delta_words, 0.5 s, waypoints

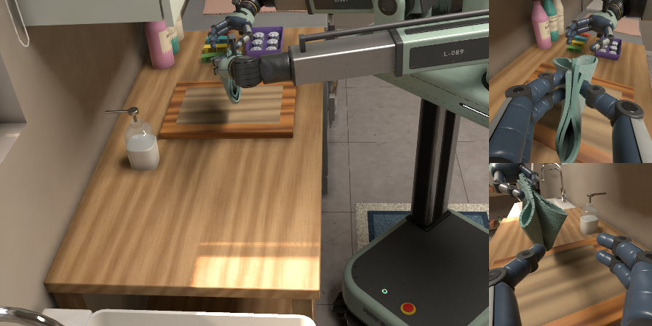R -134 874 1657, -40 15 -91, -92 0 40, 62, tips 0 -40 146, 12 39 147, -12 39 146. L -115 830 1462, -23 39 89, 97 3 24, 10, tips 0 16 146, 12 -10 148, -12 -11 147. Camera 1051, -6 62 78, 100 9 0

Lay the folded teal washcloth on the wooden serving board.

R open 1t500500500i500500500m500501501 L left 11 down 1 away 15 tipright 1 close 9t500491497i500508497m500507497
